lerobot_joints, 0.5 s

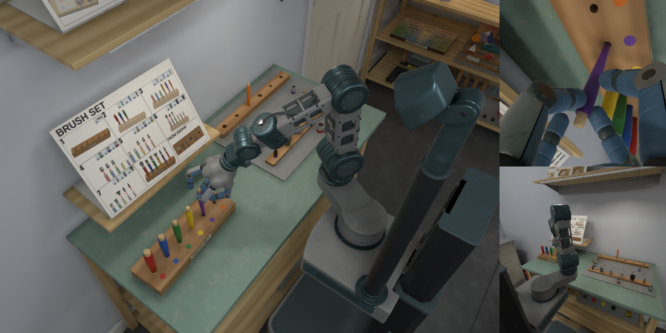R joints 29 -83 0 125 12 25 -70, 500 226 164, 44 30 -85, -46 88 7, 10, tips 0 -7 156, 37 0 158, 0 22 156, -37 0 158. Torso joints 593. Base. Camera -86 751 1184, 39 -52 -76, -80 -60 0
{"j1.pos": 28.8, "j2.pos": -83.5, "j3.pos": -0.3, "j4.pos": 124.7, "j5.pos": 11.8, "j6.pos": 24.5, "j7.pos": -69.7, "grip.pos": 6, "thumb_x.pos": 0.0, "thumb_y.pos": -7.4, "thumb_z.pos": 155.7, "index_x.pos": 37.0, "index_y.pos": 0.0, "index_z.pos": 157.6, "middle_x.pos": 0.0, "middle_y.pos": 21.6, "middle_z.pos": 155.9, "ring_x.pos": -36.9, "ring_y.pos": 0.0, "ring_z.pos": 157.7, "t1.pos": 592.7, "forward.pos": 0.0, "left.pos": 0.0, "turn_left.pos": 0.0}

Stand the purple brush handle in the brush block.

{"j1.pos": 28.9, "j2.pos": -83.6, "j3.pos": 0.2, "j4.pos": 125.6, "j5.pos": 11.7, "j6.pos": 23.1, "j7.pos": -69.3, "grip.pos": 0, "thumb_x.pos": 0.0, "thumb_y.pos": 2.4, "thumb_z.pos": 149.7, "index_x.pos": 37.0, "index_y.pos": 0.0, "index_z.pos": 157.7, "middle_x.pos": 0.0, "middle_y.pos": 8.4, "middle_z.pos": 149.1, "ring_x.pos": -37.5, "ring_y.pos": 0.0, "ring_z.pos": 157.8, "t1.pos": 592.7, "forward.pos": 0.0, "left.pos": 0.0, "turn_left.pos": 0.0}
